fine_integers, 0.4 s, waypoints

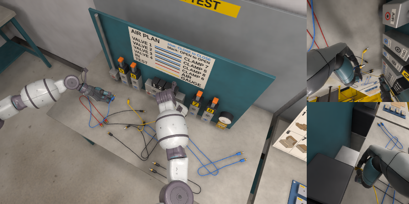R 971 -186 869, 25 33 -91, 0 -94 -34, 0, tips 22 45 133, 27 71 136, 9 56 79. L 838 172 922, 21 -98 -3, 0 -3 100, 0, tips 25 -43 133, 27 -69 136, 9 -55 79. Base. Camera 468 -347 1949, 40 25 -88, 49 -87 -3
97128,-18622,86877,-27697,560,-3514,0,2200,4503,13303,2692,7064,13632,851,5591,7901,83768,17236,92173,15933,1687,1727,0,2549,-4312,13325,2747,-6919,13570,897,-5547,7946,0,0,0

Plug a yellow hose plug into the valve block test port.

97687,-18636,86886,-27686,558,-3522,0,2669,6302,12312,3124,5148,12392,850,5593,7891,83891,17246,92077,16047,1657,1708,0,2577,-4664,13145,2816,-6527,13374,895,-5548,7933,1,18,1
